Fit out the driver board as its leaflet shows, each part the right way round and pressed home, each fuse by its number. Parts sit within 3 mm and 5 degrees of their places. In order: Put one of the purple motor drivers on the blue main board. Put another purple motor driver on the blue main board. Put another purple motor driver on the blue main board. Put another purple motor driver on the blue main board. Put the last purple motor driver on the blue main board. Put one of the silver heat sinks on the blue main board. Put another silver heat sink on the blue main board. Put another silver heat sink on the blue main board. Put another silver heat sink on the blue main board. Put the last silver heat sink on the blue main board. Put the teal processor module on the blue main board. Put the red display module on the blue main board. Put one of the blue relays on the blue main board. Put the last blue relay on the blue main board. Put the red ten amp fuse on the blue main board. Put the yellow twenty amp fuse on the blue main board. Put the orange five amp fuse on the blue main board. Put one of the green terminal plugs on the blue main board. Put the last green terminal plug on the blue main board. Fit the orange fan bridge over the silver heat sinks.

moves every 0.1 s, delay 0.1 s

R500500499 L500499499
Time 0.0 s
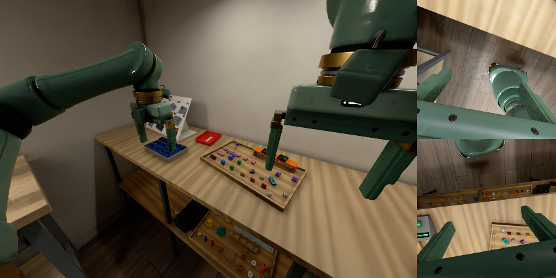C526 R537536291500600500410500544110e589494243 L460550345500600502589501454110e399518312 E528526

B501501501
B503503502
B505506504
B507509506
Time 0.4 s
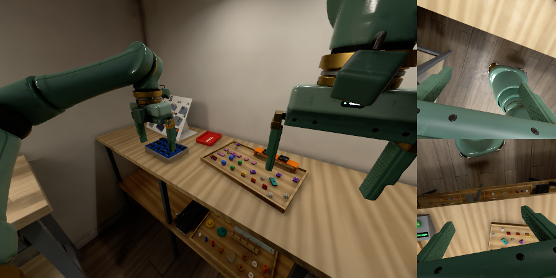C526 R537536291500600500410500544110e589494242 L460550345499600502589501454110e399518312 E528526

B510513509
R499499500 B513516511
L499501501 B515518512
B517520514
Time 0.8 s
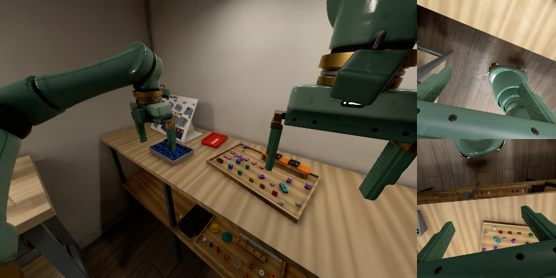C526 R537536291500600500410500544110e590494241 L460550345499600502589501454110e400518312 E528526

B518523516
B520525517
B522527518
B522528520
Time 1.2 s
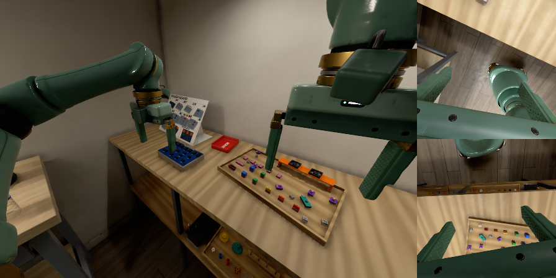C526 R537536291500600500410500544110e590494240 L460550345500600502589501454110e401518311 E528526

B523529520
B524530520
B524531521
B525531521
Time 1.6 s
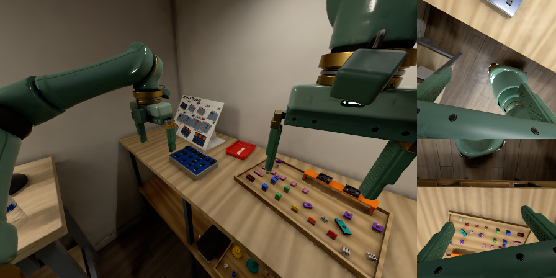C526 R537536291500600500410500544110e590494240 L460550345499600502589501454110e401518311 E528526

B525530521
B524530521
B523529519
B522528519
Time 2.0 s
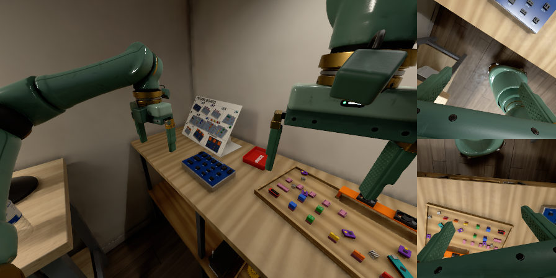C526 R537536291500600500410500544110e590494240 L460550345499600502589501454110e401518311 E528526

B521526518
B520524517
B518523516
B516520514
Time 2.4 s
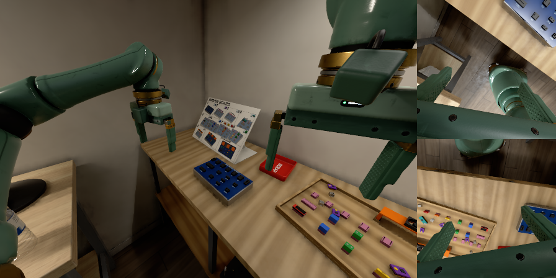C526 R537536291500600500410500544110e589494243 L460550345499600502589501454110e399518312 E528526

B514517512
B512515510
B509512507
B507508506
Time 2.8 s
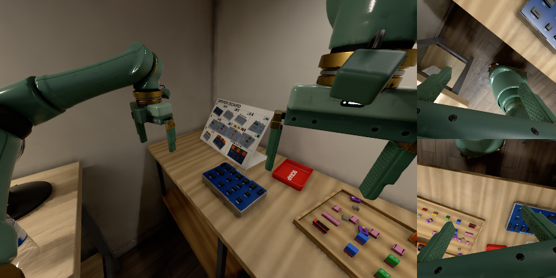C526 R537536291500600500410501544110e589494242 L460550345500600502589501454110e399518312 E528526

B505505504
hold
B500501500
B500501501
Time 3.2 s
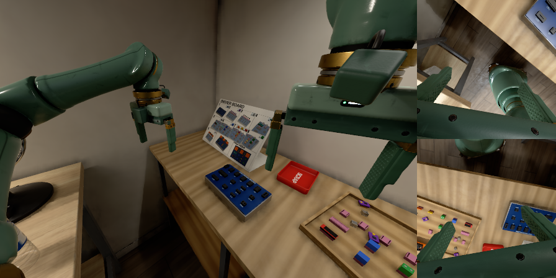C526 R537536291500600500410500544110e589494243 L460550345499600502589501454110e399518312 E528526

B501502501
B502502501
B503503502
B503504503
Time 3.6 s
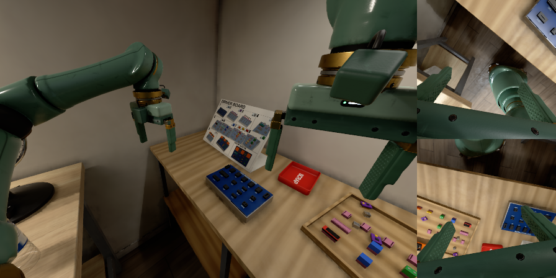C526 R537536291500600500410500544110e589494242 L460550345500600502589501454110e399518312 E528526

B503504503
B504505503
B505505504
B505506504
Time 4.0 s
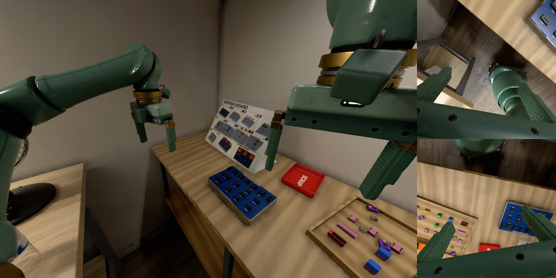C526 R537536291500600500410500544110e589494242 L460550345499600502589501454110e399518312 E528526

B505507505
B506507505
B506507505
B506507505
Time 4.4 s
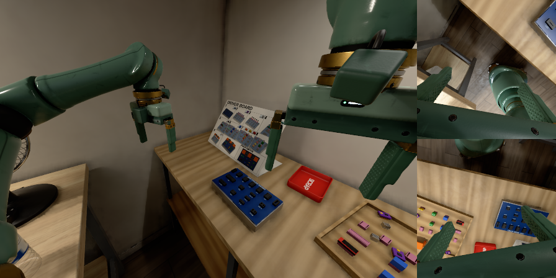C526 R537536291500600500410500544110e589494242 L460550345500600502589501454110e400518312 E528526

B507508505
B507508506
B507508506
B506508505
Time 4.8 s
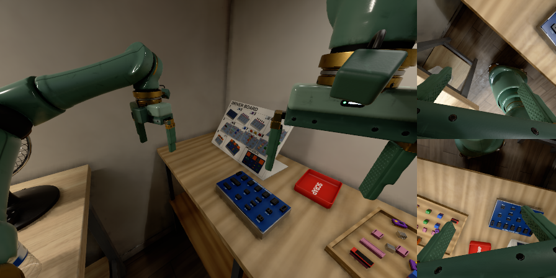C526 R537536291500600500410500544110e589494242 L460550345500600502589501454110e400518312 E528526

B506508505
B507508506
B507508506
B506508505
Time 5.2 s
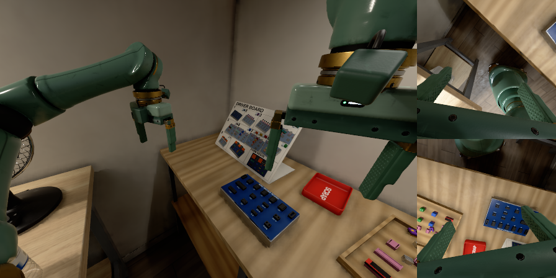C526 R537536291500600500410500544110e589494242 L460550345500600502589501454110e400518312 E528526

B506508505
B506508505
B506507505
B506506505
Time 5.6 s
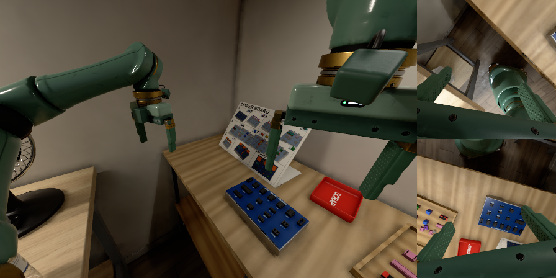C526 R537536291500600500410500544110e589494242 L460550345500600502589501454110e400518312 E528526

B505506504
B504506504
B504505504
B504504503
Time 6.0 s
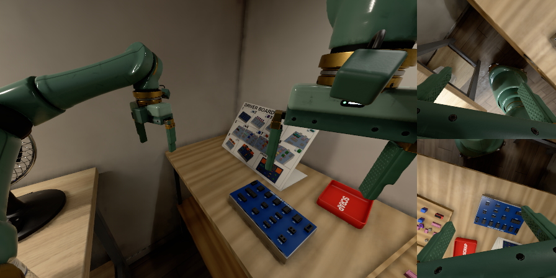C526 R537536291500600500410500544110e589494242 L460550345500600502589501454110e400518312 E528526

B503504502
B502503502
B502502502
B502502501
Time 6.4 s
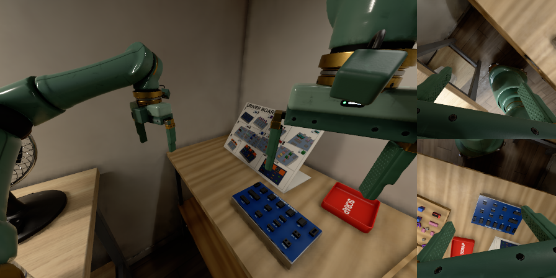C526 R537536291500600500410500544110e589494242 L460550345500600502589501454110e399518312 E528526

hold
hold
hold
hold
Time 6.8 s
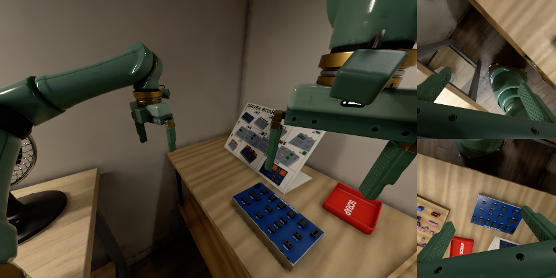C526 R537536291500600500410500544110e589494243 L460550345499600502589501454110e399518312 E528526

hold
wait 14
E488502
E464507
E432514
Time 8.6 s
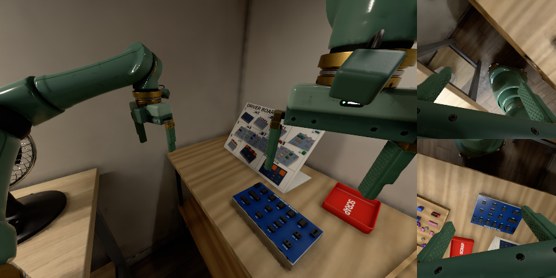C527 R535536292500600500409500542110e589494245 L457550344499600502590501456110e397518310 E527527

E400521
E374526
E359529
E357530
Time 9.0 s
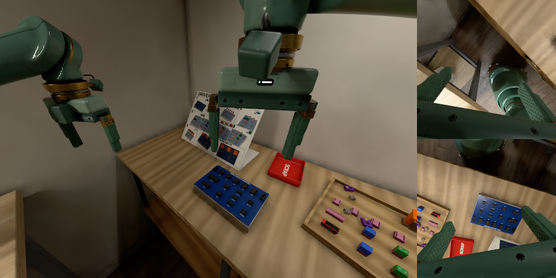C531 R511534301500600500400500507110e577493276 L419549322499600501600501491110e375517269 E506531

E366528
E386524
E417517
E452510
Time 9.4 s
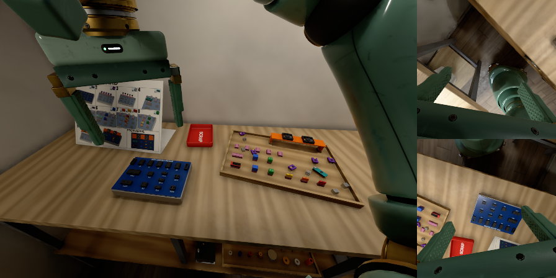C538 R468532297500600500413500450110e537490313 L380546263498600501588501548110e373514194 E472538

hold
hold
hold
hold
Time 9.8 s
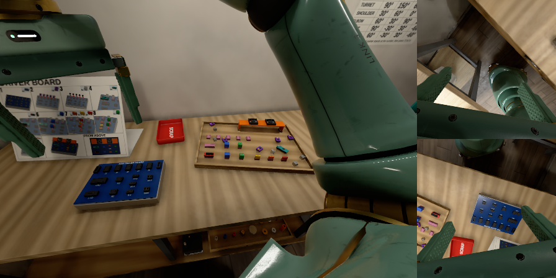C540 R457531291500600500423500436110e523489319 L377545243498600500578501562110e381513174 E462540

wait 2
R501500500500500500460
R502500500500501500460
R506499503500503500460
R512499507500505500460
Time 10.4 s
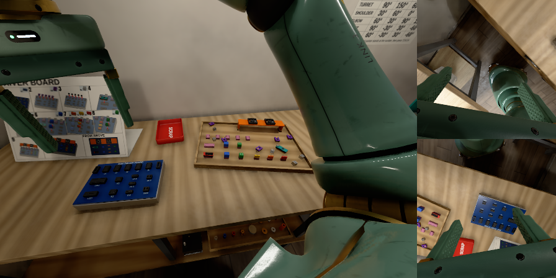C540 R458531291500600500422500437071e523489319 L377545243498600500578501562110e381513174 E462540

R523499514500510500469
R533500521500516500500
R541500526500520500500
R545502529500522500500
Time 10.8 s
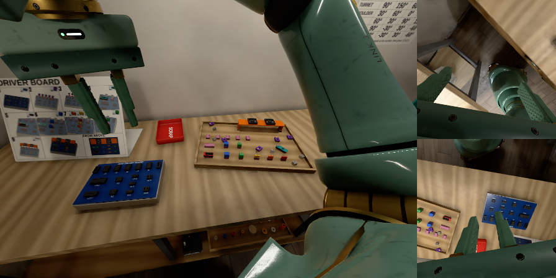C540 R467531297500600500414500450028e533490323 L377545243498600500578501562110e381513174 E462540

R546507530500522499500
R547515531500522499500
R548525531500523499500
R548535531500523499500
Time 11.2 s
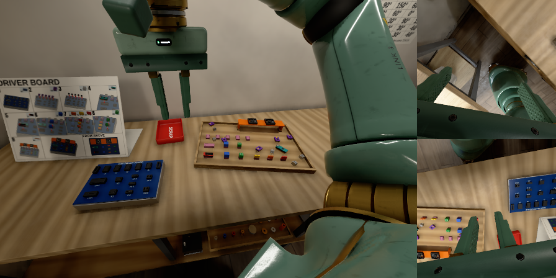C540 R486535310500600500402500481028e555496330 L377545243498600500578501562110e381514174 E462540

R547545531500523499500
R547552532500523499500
R547555532501523499500
R547555531501523499500
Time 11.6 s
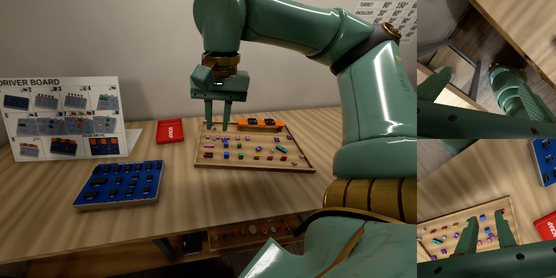C540 R506554324500600499401500516028e578512332 L377545243498600500578501562110e381514174 E462540

R548554530500523499500
R548550530500523500500
R548543531501523499500
R548538531501523499500
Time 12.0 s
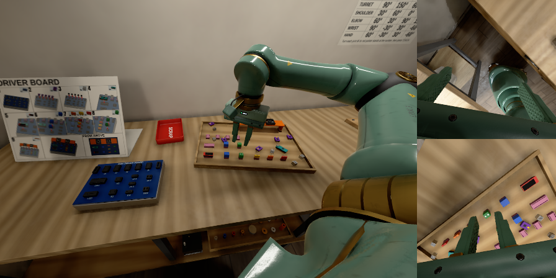C540 R526577338499600499413500549028e598531325 L377545243498600500578501562110e381514174 E462540

R543530528501521499500
R537523524501518499500
R527516517501512499500
R517511510501507499500
